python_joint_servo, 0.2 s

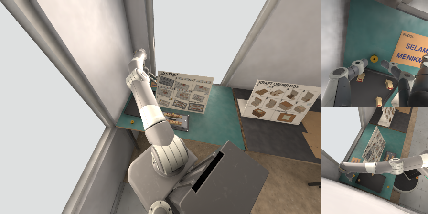R joints 15 78 -42 38 17 88 63, 735 -355 51, 0 0 -100, -64 -77 0, 36, tips 0 -31 176, 30 125 157, 0 28 178, -30 125 157. Torso joints 769. Base. Head -42 54. Camera -6 107 828, 43 -40 -81, -68 -74 0
arm.servo_j([0.263, 1.353, -0.732, 0.666, 0.303, 1.532, 1.103])
arm.gripper.move(0.036)
arm.move_thumb(0.000, -0.031, 0.176)
arm.move_index(0.030, 0.125, 0.157)
arm.move_middle(0.000, 0.028, 0.178)
arm.move_ring(-0.030, 0.125, 0.157)
torso.move(0.769)
base.move(0.000, 0.000, 0.000)
head.move(-0.741, 0.944)

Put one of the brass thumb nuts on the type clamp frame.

arm.servo_j([0.261, 1.369, -0.725, 0.671, 0.315, 1.505, 1.113])
arm.move_middle(0.000, 0.029, 0.178)
